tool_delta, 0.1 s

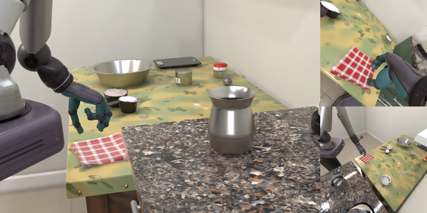R -201 393 1023, 1 100 0, 93 0 37, 36, tips 15 21 124, 24 72 125, 6 72 125, -10 40 66, -21 39 60. Camera 483, -1 32 95, 100 5 0

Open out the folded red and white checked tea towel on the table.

R526487532500501499501t500501500i500500500m500500500r500500500l499500500
